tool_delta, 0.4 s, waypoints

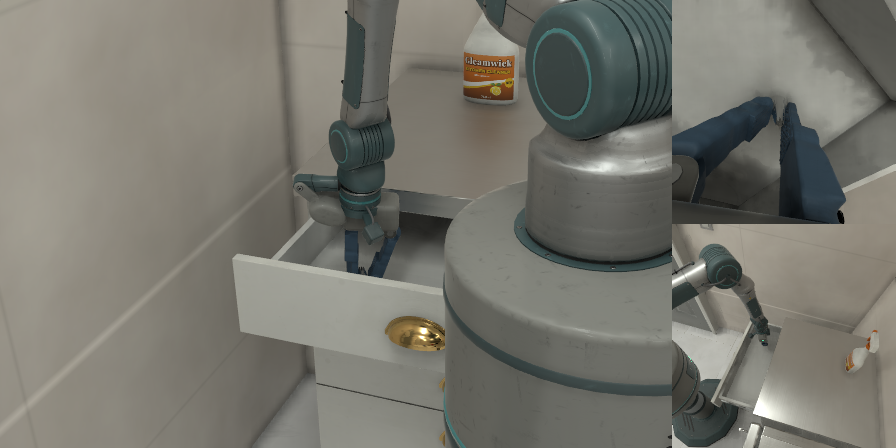R -6 803 1377, -6 99 12, -100 -6 3, 16. Camera 1556, -2 46 89, 100 5 0

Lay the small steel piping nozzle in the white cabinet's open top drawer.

R500500503500500500530
